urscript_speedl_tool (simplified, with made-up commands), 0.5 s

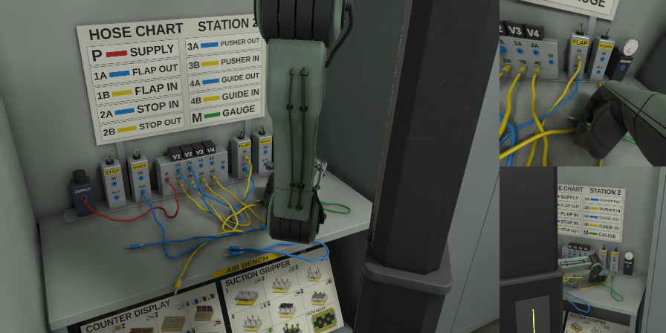R 54 731 1169, -43 91 1, 1 0 100, 0, tips 23 42 129, 24 67 132, 8 53 76, -14 51 68. Base. Camera 733, 0 46 89, 100 0 0

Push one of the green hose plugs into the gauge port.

speedl(in_tool([0.000, 0.000, 0.000, 0.00, 0.00, 0.00]), a=5)
rq_move(255)
set_thumb([0.000, 0.000, 0.000])
set_index([0.000, 0.000, 0.000])
set_middle([0.000, 0.000, 0.000])
set_ring([0.000, 0.000, 0.000])
set_base([0.000, 0.000, 0.000])
